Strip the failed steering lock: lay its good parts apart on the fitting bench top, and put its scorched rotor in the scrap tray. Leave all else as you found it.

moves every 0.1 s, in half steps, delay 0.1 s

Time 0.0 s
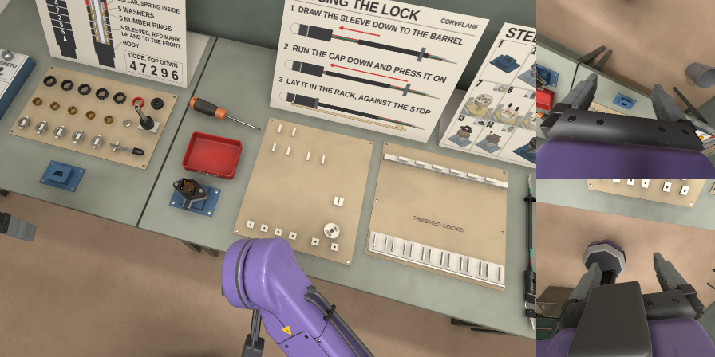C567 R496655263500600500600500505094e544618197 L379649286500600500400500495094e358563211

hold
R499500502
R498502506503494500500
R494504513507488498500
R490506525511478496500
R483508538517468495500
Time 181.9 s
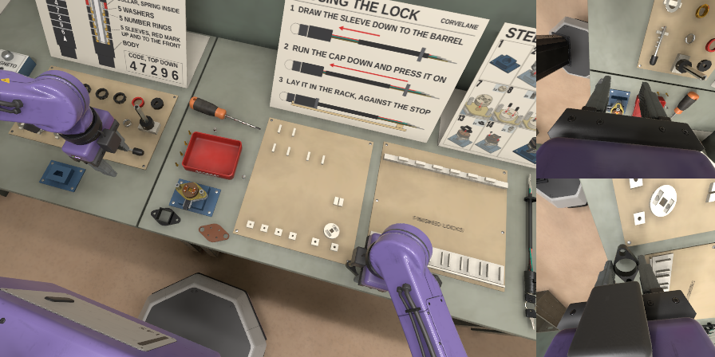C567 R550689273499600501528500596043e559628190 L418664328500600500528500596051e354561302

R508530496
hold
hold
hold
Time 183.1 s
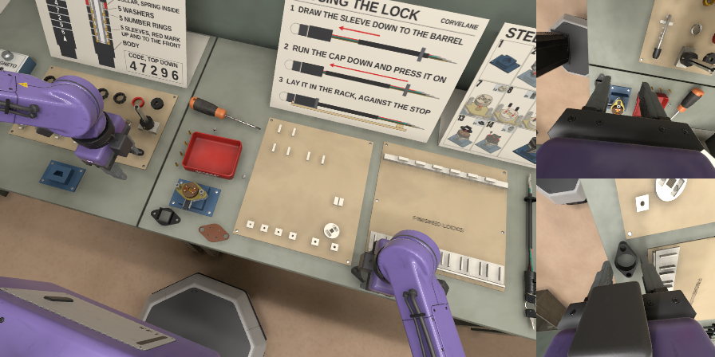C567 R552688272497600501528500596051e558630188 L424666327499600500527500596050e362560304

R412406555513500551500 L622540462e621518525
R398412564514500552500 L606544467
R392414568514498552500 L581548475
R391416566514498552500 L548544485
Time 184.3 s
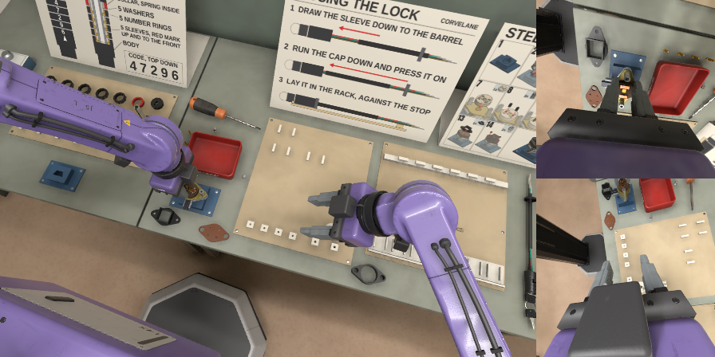C567 R517654294438577518528500596051e564610202 L451681319500600500528500596025e393566310

hold
hold
R500500500
hold
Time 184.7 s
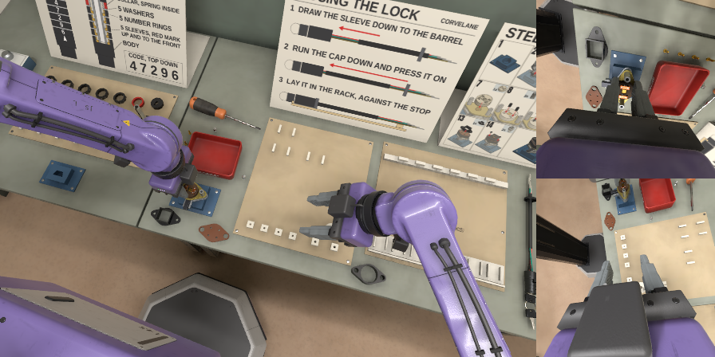C567 R517654295438577518528500596051e564610202 L451681319500600500528500596025e393566310

L500500500500500500475
hold
hold
hold
hold
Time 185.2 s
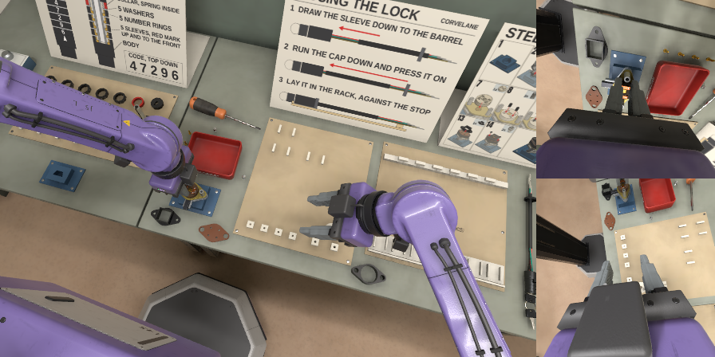C567 R517654295438577518528500596051e564610202 L451681319500600500528500596015e393566310

hold
hold
L500480500
L503464502
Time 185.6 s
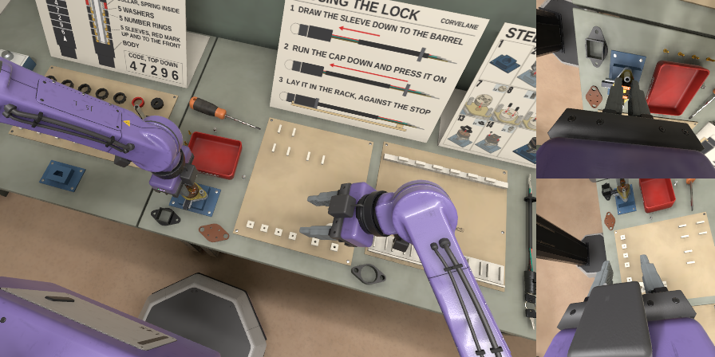C567 R517654295438577518528500596051e564610202 L451681319500600500528500596015e393566310

L522454515
L546460529
L572478545
L589494555
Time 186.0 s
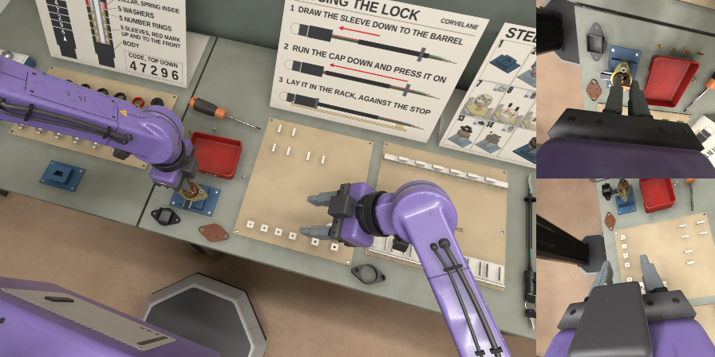C567 R517654294438577518528500596051e564610202 L454674321500600500528500596015e391565310

L597512562
L598524560
L596534559e571578523
L590540557
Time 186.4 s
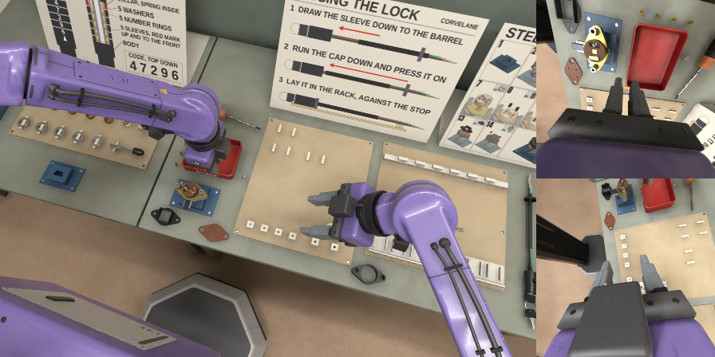C567 R517654295438577518528500596051e564610202 L472676332499600499529501596015e406577314

R500500500 L572552547
L552562534
L529568518
L512568507
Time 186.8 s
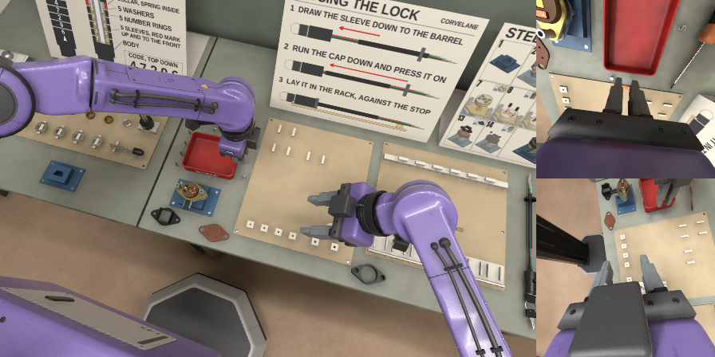C567 R517654295438577518528500596051e564610202 L483683339499600499528501596015e414588316

L503558502
L500546500
L499526502
hold
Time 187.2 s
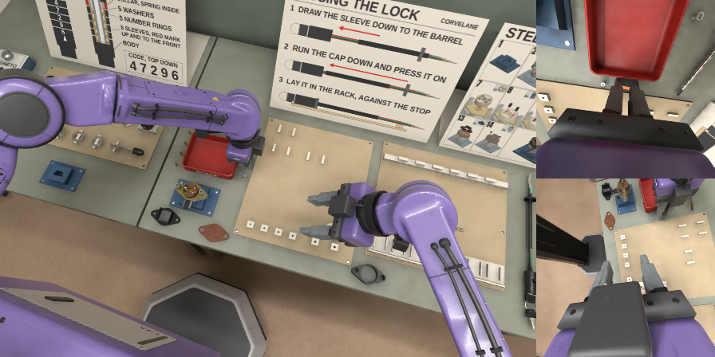C567 R517654295438577518528500596051e564610202 L485694340499600500528500596015e417595316

hold
hold
hold
L500502500500500500515
L500502500500500500508
